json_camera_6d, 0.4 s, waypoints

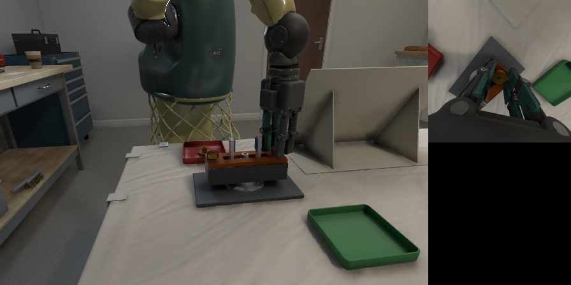R 146 5 593, 1 93 37, 55 30 -78, 28. Base. Camera 334, -1 -93 -37
{"arm": {"position": [0.146, 0.005, 0.593], "rotation": [0.836, -0.211, 0.506, 0.548, 0.302, -0.780], "gripper": 0.028}, "base": [0.000, 0.000, 0.000]}

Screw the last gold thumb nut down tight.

{"arm": {"position": [0.146, 0.006, 0.593], "rotation": [0.152, -0.369, 0.917, 0.988, 0.042, -0.146], "gripper": 0.028}, "base": [0.000, 0.000, 0.000]}
